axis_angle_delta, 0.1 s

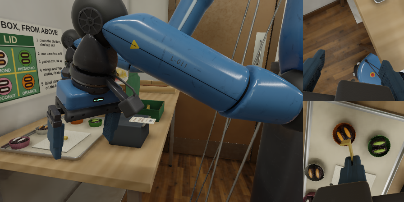R 556 -268 912, 3 -13 -99, -99 -17 0, 1. L 425 135 933, 22 -27 -94, -76 -64 0, 94. Base. Camera 324 482 1100, -7 -97 -24, -100 7 3

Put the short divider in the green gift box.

right position: -2.7 1.6 0.3; rotation: 0.05 0.05 1.00 7.0; gripper: 0.0
left position: 0.0 0.0 0.0
base: 0.0 0.0 0.0
